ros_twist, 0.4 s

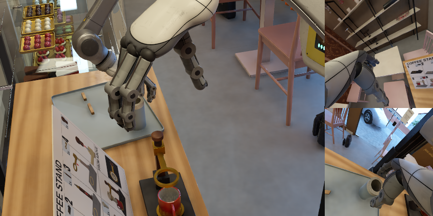R 384 -525 111, 0 0 -100, -86 50 1, 80, tips 11 3 134, 26 99 136, 7 99 136, -11 44 71. L 664 93 565, 0 0 -100, -100 0 0, 104, tips 9 10 133, 25 -112 135, 7 -113 135, -11 -113 131. Base. Camera 921 519 899, -42 -69 -58, -83 56 -7

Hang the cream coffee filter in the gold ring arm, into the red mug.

right_twist: {linear: {x: 0.000, y: 0.000, z: -0.014}, angular: {x: 0.00, y: 0.00, z: 0.00}}
right_gripper: {position: 0.080}
right_thumb: {thumb_x: 0.000, thumb_y: 0.000, thumb_z: 0.000}
right_index: {index_x: 0.000, index_y: 0.000, index_z: 0.000}
right_middle: {middle_x: 0.000, middle_y: 0.000, middle_z: 0.000}
right_ring: {ring_x: 0.000, ring_y: 0.000, ring_z: 0.000}
left_twist: {linear: {x: 0.000, y: 0.000, z: 0.000}, angular: {x: 0.00, y: 0.00, z: 0.00}}
left_gripper: {position: 0.104}
left_thumb: {thumb_x: 0.000, thumb_y: 0.000, thumb_z: 0.000}
left_index: {index_x: 0.000, index_y: 0.000, index_z: 0.000}
left_middle: {middle_x: 0.000, middle_y: 0.000, middle_z: 0.000}
left_ring: {ring_x: 0.000, ring_y: 0.000, ring_z: 0.000}
cmd_vel: {linear: {x: 0.000, y: 0.000}, angular: {z: 0.000}}
